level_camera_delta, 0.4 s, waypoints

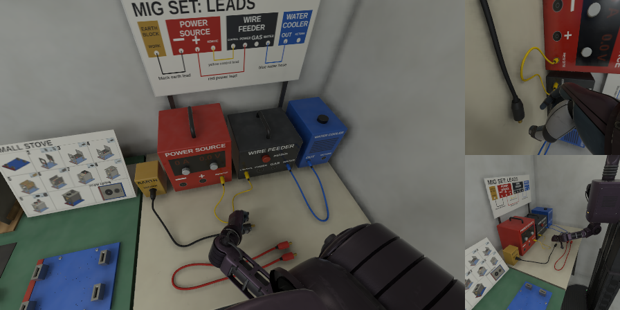R 52 698 260, 68 71 21, -30 0 95, 21, tips 13 16 104, 13 62 105, 5 36 62, -8 34 56, -18 33 49. Base. Head -27 50. Camera 758, 0 77 64, 100 0 0

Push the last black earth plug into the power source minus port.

R497545499499516500501t500500500i500500500m500500500r500500500l500500500 B500500500 E500500
